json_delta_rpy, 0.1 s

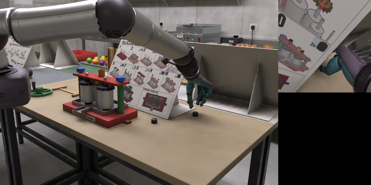R 743 -100 51, 0 0 -100, 99 14 0, 36, tips 15 21 124, 24 72 125, 6 72 126, -10 41 66, -21 39 60. Base. Camera 3 -839 391, 52 81 -28, 84 -54 1

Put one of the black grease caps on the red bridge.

{"arm": {"position": {"x": 0.0, "y": 0.2, "z": 1.1}, "rotation": {"roll": 0.0, "pitch": 0.0, "yaw": 0.5}, "grip": 0.38}}
